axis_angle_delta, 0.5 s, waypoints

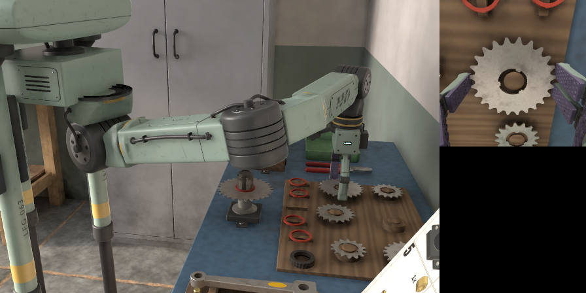R 691 250 22, 0 0 -100, -15 99 0, 99. Base. Camera 733 -738 459, -31 89 -34, 95 32 0

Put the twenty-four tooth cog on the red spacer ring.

position: -0.6 -0.5 6.9; rotation: -0.23 -0.11 -0.97 1.5; gripper: 8.8
base: 0.0 0.0 0.0
